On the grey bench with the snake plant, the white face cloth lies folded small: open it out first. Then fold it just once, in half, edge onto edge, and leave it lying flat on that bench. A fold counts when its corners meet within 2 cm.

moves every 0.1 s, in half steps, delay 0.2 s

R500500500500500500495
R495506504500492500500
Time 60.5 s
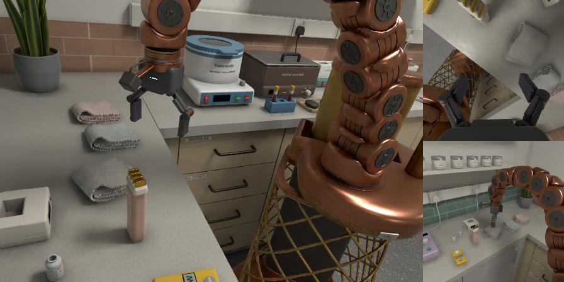C529 R486567388500600500408500538096e537480407

R487518510499478502483
R470534522500456504500
R457552532500436504477
R445564539499422506500
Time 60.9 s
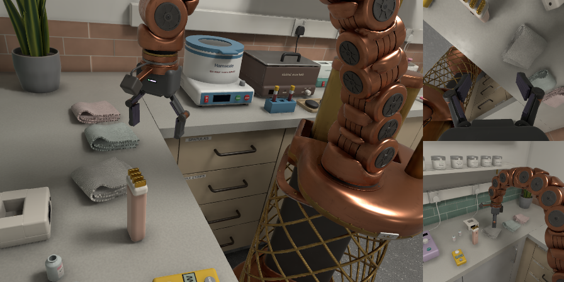C529 R483570390499600499403499522081e534482409

R442568542498414508479
R443566543498414511500
R444566541499416509486
R453556534499430509500
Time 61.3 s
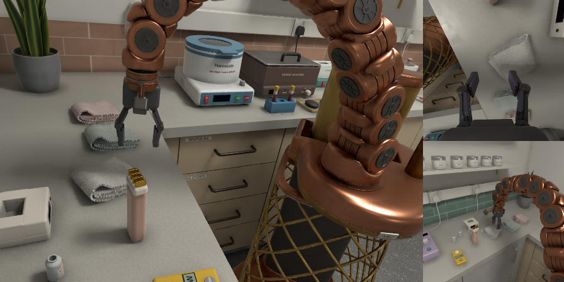C529 R470586400496600496410494458050e524493416

R465540526500448507500
R482522515500470504500
R492510505501488503500
hold
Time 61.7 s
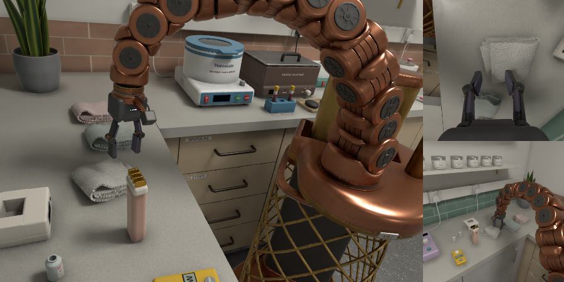C529 R464593404494600494428492432047e518502420

R500498500
R499500502500500500500
hold
hold
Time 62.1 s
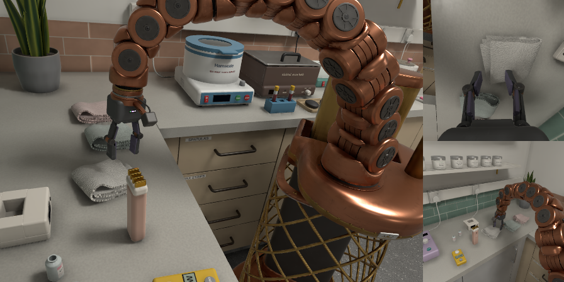C529 R464593405494600494429491431047e519502420

R501510498
R501522498
R498536499
R498540499
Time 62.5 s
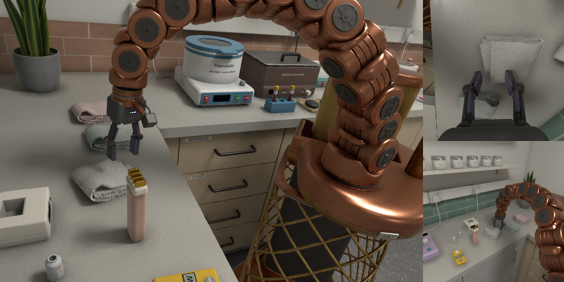C529 R464596404494600494429492431047e518503420

R498538499
R500530500
R502522501
R503514499500500500491
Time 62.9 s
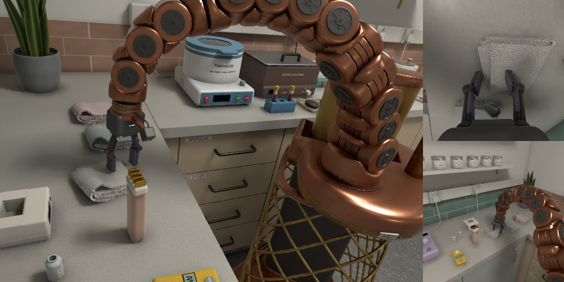C529 R463603404494600494429491431047e516508419

R503508499499500502500
R503504502496500502490
R505502503496500502490
R502502504498500503490
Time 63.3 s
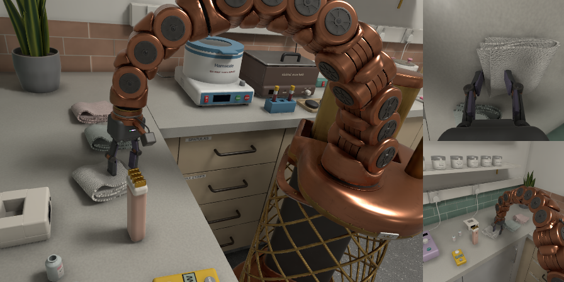C529 R464605405492599492429489431037e516508421

R501502503498500503490
R501502503496500502490
R500502500497500501490
R499500497500500500490
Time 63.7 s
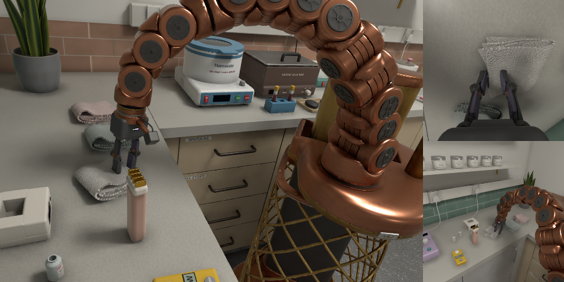C529 R464605405490599490429486431024e517507423

R496500495500500500490
R494500494500500500492
R496502495500500500493
R498502496500500500495
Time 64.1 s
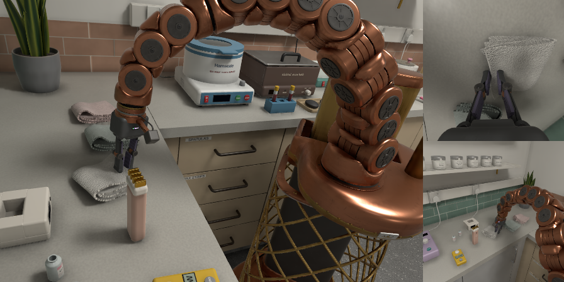C529 R463604404490599490429486431010e517507423

R499498497501500498495
R499492497
R498488496
R498482496
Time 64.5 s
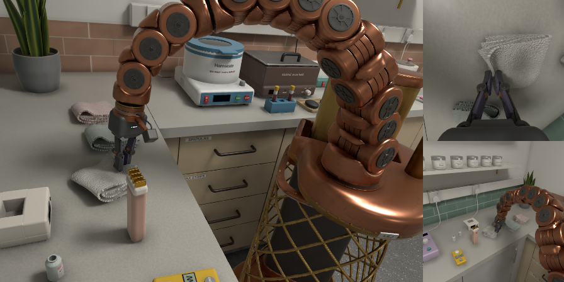C529 R463602404490599491429486431006e518506422

R496476495502502497500
R493470493504502493500
R485460486507500493490
R483452482506500494500
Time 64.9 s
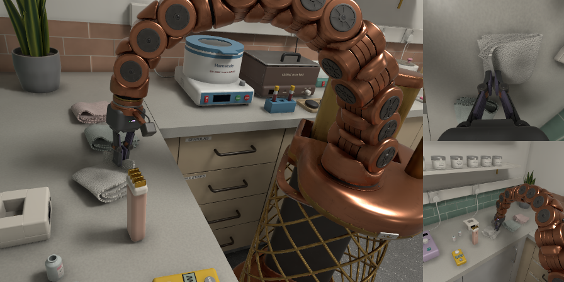C529 R462597403492599492428489431005e517505419

R488464488
R493486496501500498500
R500498500
hold
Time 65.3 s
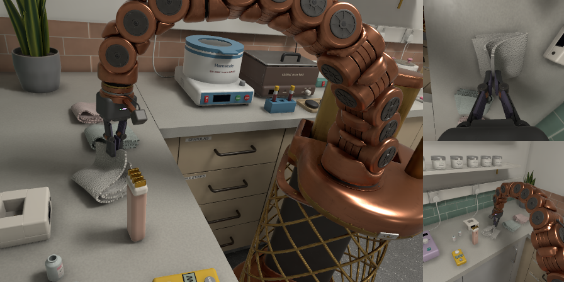C529 R459590401495600495428493431004e516503414

hold
hold
hold
R504488500501502498500
R508472498503504499500
